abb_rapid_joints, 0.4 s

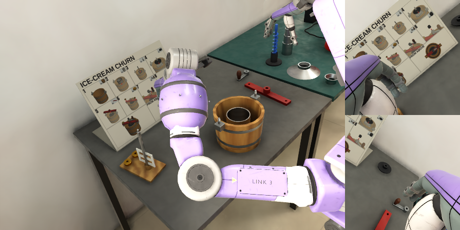R joints 133 44 -45 101 -109 114 -136, 540 -214 1076, 0 0 -100, 100 0 0, 96, tips 15 -12 123, 21 106 124, 4 106 125, -13 107 122. L joints 132 50 -58 92 72 -95 32, 605 251 1019, 0 0 -100, -100 8 0, 46, tips 15 -18 124, 24 -79 125, 6 -79 125, -10 -41 65. Torso joints 246. Base. Camera -17 679 1557, 66 -44 -61, -64 -76 -14
T_ROB_R: MoveAbsJ [133.0,44.3,-45.5,101.3,-109.0,114.0,-135.7], vmax, fine, tool0;
T_ROB_R: g_MoveTo 96.0;
T_ROB_R: Set_thumb [14.9,-12.0,123.1];
T_ROB_R: Set_index [21.1,105.6,124.2];
T_ROB_R: Set_middle [3.9,106.3,125.3];
T_ROB_R: Set_ring [-12.6,106.7,121.6];
T_ROB_L: MoveAbsJ [131.5,50.3,-57.8,92.2,72.4,-94.9,31.9], vmax, fine, tool0;
T_ROB_L: g_MoveTo 46.2;
T_ROB_L: Set_thumb [15.3,-17.9,123.9];
T_ROB_L: Set_index [23.6,-78.7,125.1];
T_ROB_L: Set_middle [6.3,-79.4,125.2];
T_ROB_L: Set_ring [-9.7,-40.5,65.3];
Set_torso [245.7];
Set_base [0.0,0.0,0.0];

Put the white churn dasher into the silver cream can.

T_ROB_R: MoveAbsJ [133.2,44.3,-45.5,101.3,-109.0,114.1,-135.8], vmax, fine, tool0;
T_ROB_L: MoveAbsJ [133.2,52.5,-60.9,83.5,69.0,-92.5,29.6], vmax, fine, tool0;
T_ROB_L: g_MoveTo 52.2;
T_ROB_L: Set_thumb [15.3,-13.5,124.0];
T_ROB_L: Set_index [23.6,-80.8,125.1];
T_ROB_L: Set_middle [6.3,-80.8,125.5];
T_ROB_L: Set_ring [-9.8,-40.9,65.4];
Set_torso [244.9];
